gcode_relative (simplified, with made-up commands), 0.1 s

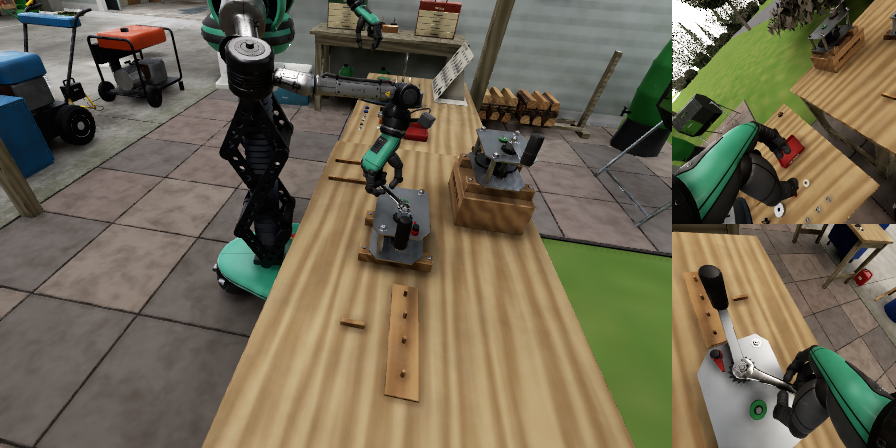R 375 -544 1003, 38 0 -93, -86 -38 -35, 4, tips 17 34 107, 18 63 108, 7 44 74, -10 41 65, -22 40 59. L 380 251 1173, 0 0 -100, -91 42 -1, 36, tips 15 -22 124, 24 -72 125, 7 -73 125, -10 -40 66, -21 -39 60. Base. Camera 207 -1237 1447, 5 78 -62, 100 -2 5

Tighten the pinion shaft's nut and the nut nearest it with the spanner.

T1 G91 G1 X0.7 Y0.3 Z0.3 A0.0 B0.0 C-0.3 S2.2
T1 M100 (ring) 0.0 -0.7 0.9
T1 M100 (little) -0.3 -1.0 1.1
T2 G91 G1 X0.0 Y0.0 Z0.0 A0.0 B0.0 C0.0 S35.4
